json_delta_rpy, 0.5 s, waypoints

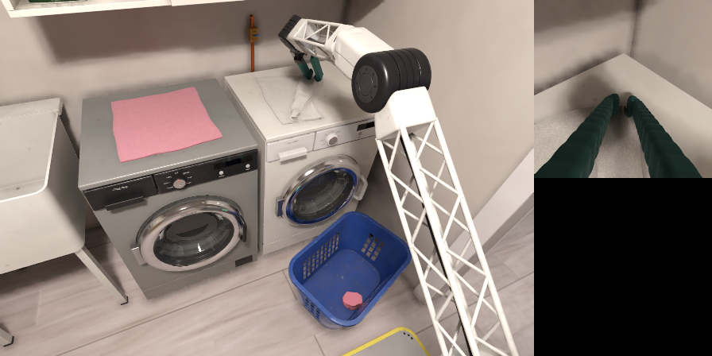R 1323 -285 882, 48 -56 -67, -76 -65 0, 19. Camera 151 467 1518, 65 -29 -70, -38 -92 3

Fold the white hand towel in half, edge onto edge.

{"arm": {"position": {"x": 1.7, "y": 0.5, "z": -2.6}, "rotation": {"roll": 0.0, "pitch": -0.2, "yaw": 0.0}, "grip": 0.02}}
